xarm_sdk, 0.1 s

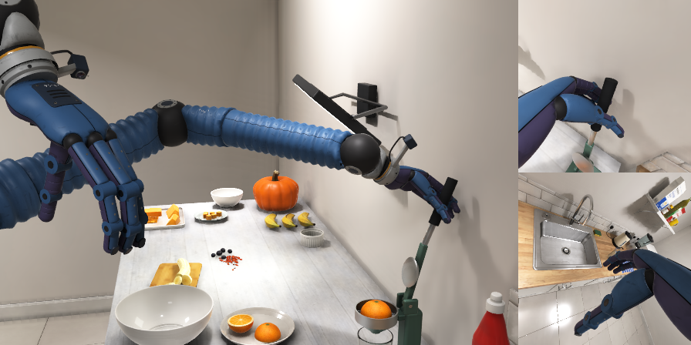R 624 111 580, 0 0 -100, 100 0 0, 116, tips 15 -27 139, 23 111 142, 6 111 142, -11 111 137. L 768 926 392, 75 2 -66, 6 -100 4, 49, tips 15 -9 144, 23 -74 142, 6 -72 142, -10 -74 138. Camera 1090 -230 768, -56 79 -24, 82 58 -1
right.set_servo_cartesian([623.7, 110.6, 580.1, -179.9, 0.1, 90.0])
right.set_gripper_position(850)
right.move_thumb(15.0, -27.0, 138.7)
right.move_index(23.1, 110.7, 142.2)
right.move_middle(6.1, 110.9, 142.1)
right.move_ring(-10.6, 111.5, 137.5)
left.set_servo_cartesian([767.5, 926.3, 391.9, 176.6, -48.8, 6.1])
left.set_gripper_position(362)
left.move_thumb(14.9, -8.6, 144.0)
left.move_index(23.0, -73.9, 142.2)
left.move_middle(5.9, -72.1, 142.0)
left.move_ring(-10.3, -74.2, 137.5)

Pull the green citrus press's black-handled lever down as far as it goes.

right.set_servo_cartesian([623.9, 110.5, 580.0, -179.9, 0.1, 90.0])
left.set_servo_cartesian([771.6, 914.4, 388.6, 176.6, -49.8, 6.1])
left.set_gripper_position(303)
left.move_thumb(14.9, -12.6, 144.0)
left.move_index(23.0, -68.9, 142.2)
left.move_middle(5.9, -67.1, 142.0)
left.move_ring(-10.3, -69.2, 137.5)
